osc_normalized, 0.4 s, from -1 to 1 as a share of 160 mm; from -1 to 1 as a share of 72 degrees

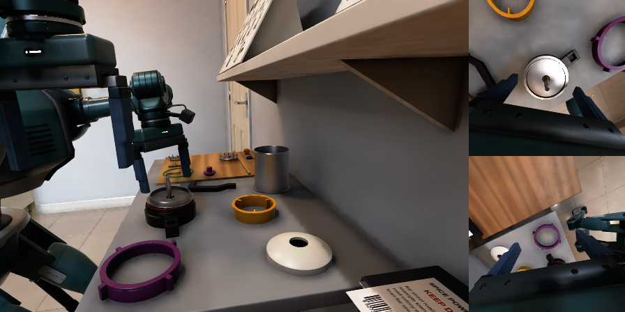R 331 -394 219, 0 0 -100, -98 21 0, 110. L 398 -112 92, 10 -11 -99, -71 -71 0, 110. Base. Camera 466 -706 286, 14 96 -25, 99 -16 -4

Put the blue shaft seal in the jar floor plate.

[0.000, 0.000, 0.000, 0.000, 0.000, 0.000, -1.00, 0.093, 0.162, 0.212, -0.013, -0.032, 0.072, -0.27, 0.000, 0.000, 0.000]
